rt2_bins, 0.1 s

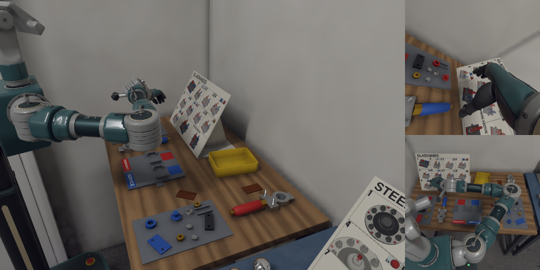R 530 10 1046, 38 11 -92, 57 76 32, 96, tips 15 -12 123, 21 106 124, 4 106 125, -13 107 122, -28 104 102. Base. Camera 51 -1087 1530, 49 74 -46, 83 -56 -1

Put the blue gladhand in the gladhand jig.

0 119 127 120 125 144 121 0 128 128 128 128 128 128 128 128 128 128 128 128 128 128 128 128 128 128
